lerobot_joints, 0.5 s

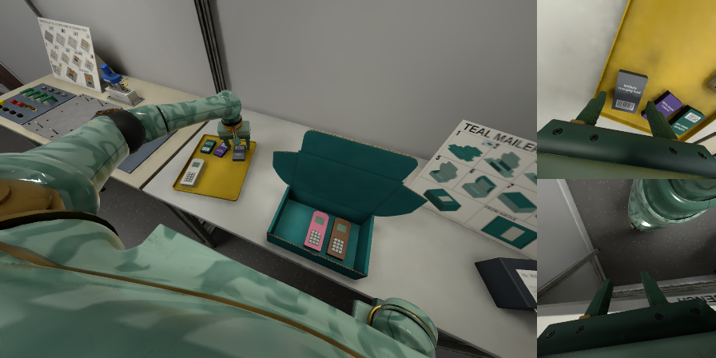R joints -29 11 -20 137 33 -125 65, 184 -213 852, 9 -14 -99, 2 99 -14, 50. L joints 63 45 -73 71 91 -87 76, 546 356 907, 12 4 -99, -42 91 -1, 68. Torso joints 418. Base. Head 24 55. Camera 107 29 1444, 52 23 -82, 40 -91 0
{"right_j1.pos": -29.3, "right_j2.pos": 11.3, "right_j3.pos": -19.5, "right_j4.pos": 136.9, "right_j5.pos": 32.8, "right_j6.pos": -124.9, "right_j7.pos": 64.7, "right_grip.pos": 45, "left_j1.pos": 63.0, "left_j2.pos": 44.6, "left_j3.pos": -72.9, "left_j4.pos": 71.0, "left_j5.pos": 91.4, "left_j6.pos": -86.8, "left_j7.pos": 76.4, "left_grip.pos": 62, "t1.pos": 417.8, "forward.pos": 0.0, "left.pos": 0.0, "turn_left.pos": 0.0, "pan.pos": 23.8, "tilt.pos": 55.1}

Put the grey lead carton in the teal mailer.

{"right_j1.pos": -29.3, "right_j2.pos": 11.3, "right_j3.pos": -19.5, "right_j4.pos": 136.9, "right_j5.pos": 32.8, "right_j6.pos": -124.9, "right_j7.pos": 64.7, "right_grip.pos": 45, "left_j1.pos": 61.0, "left_j2.pos": 43.0, "left_j3.pos": -73.0, "left_j4.pos": 68.0, "left_j5.pos": 88.9, "left_j6.pos": -83.3, "left_j7.pos": 74.3, "left_grip.pos": 62, "t1.pos": 417.8, "forward.pos": 0.0, "left.pos": -0.1, "turn_left.pos": 0.0, "pan.pos": 23.7, "tilt.pos": 55.1}
